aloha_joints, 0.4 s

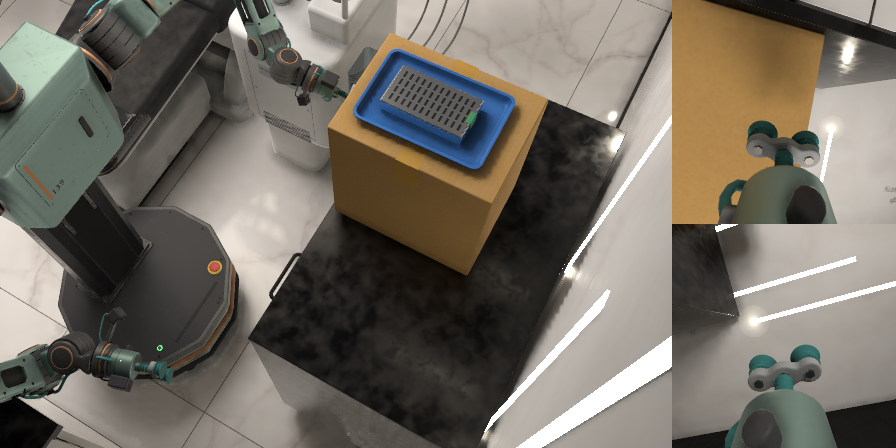R joints 113 50 10 133 -79 36 -30, 540 -261 279, 95 30 0, 0 -1 100, 40. L joints 133 80 -7 117 -45 32 -104, 513 511 152, 95 13 -27, -10 99 9, 40. Torso joints 729. Camera 1011 -346 1587, -24 35 -91, 87 50 -4
[2.315, 1.404, -0.126, 2.037, -0.780, 0.566, -1.812, 1.00, 1.965, 0.875, 0.182, 2.324, -1.386, 0.636, -0.523, 1.00, 0.729]

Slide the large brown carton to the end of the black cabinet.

[1.779, 1.275, 0.184, 1.846, -1.162, 0.429, -1.772, 1.00, 1.969, 0.879, 0.183, 2.329, -1.382, 0.638, -0.525, 1.00, 0.728]
